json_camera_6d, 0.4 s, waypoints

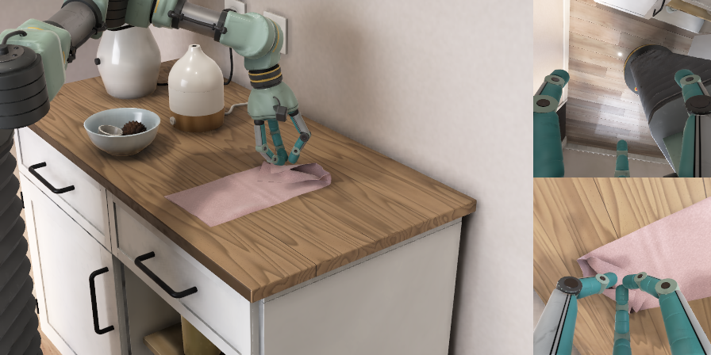R 33 -37 1677, 21 91 37, -93 7 37, 7, tips 0 -16 144, 8 5 142, -8 4 143. L -680 -254 1576, 0 90 44, 99 6 -14, 142, tips 0 82 147, 71 -41 147, -71 -41 147. Camera 757, 0 -90 -44
{"right": {"position": [0.033, -0.037, 1.677], "rotation": [-0.307, 0.418, -0.855, -0.927, 0.070, 0.367], "gripper": 0.007, "thumb": [0.000, -0.016, 0.144], "index": [0.008, 0.005, 0.142], "middle": [-0.008, 0.004, 0.143]}, "left": {"position": [-0.680, -0.254, 1.576], "rotation": [0.154, -0.432, 0.889, 0.988, 0.064, -0.141], "gripper": 0.142, "thumb": [0.000, 0.082, 0.147], "index": [0.071, -0.041, 0.147], "middle": [-0.071, -0.041, 0.147]}}

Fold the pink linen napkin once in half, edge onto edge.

{"right": {"position": [0.029, -0.039, 1.679], "rotation": [-0.322, 0.412, -0.852, -0.924, 0.060, 0.378], "gripper": 0.022, "thumb": [0.000, -0.019, 0.146], "index": [0.016, 0.010, 0.146], "middle": [-0.017, 0.009, 0.146]}, "left": {"position": [-0.680, -0.254, 1.576], "rotation": [0.155, -0.433, 0.888, 0.988, 0.063, -0.141], "gripper": 0.142, "thumb": [0.000, 0.082, 0.147], "index": [0.071, -0.041, 0.147], "middle": [-0.071, -0.041, 0.147]}}
